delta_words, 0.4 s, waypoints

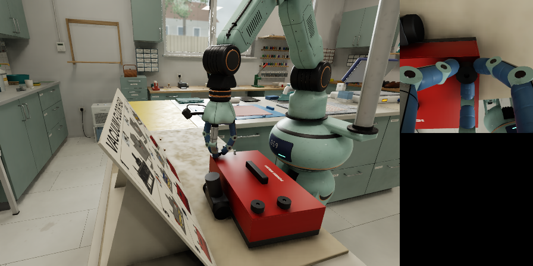R 57 251 567, 1 100 0, 33 0 94, 21, tips 0 -18 146, 17 9 147, -15 11 147. Base. Camera 353, 1 33 94, 100 -2 0

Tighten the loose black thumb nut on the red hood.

R left 1 tipaway 0 open 5t500497500i503502500m497501500 B500500500
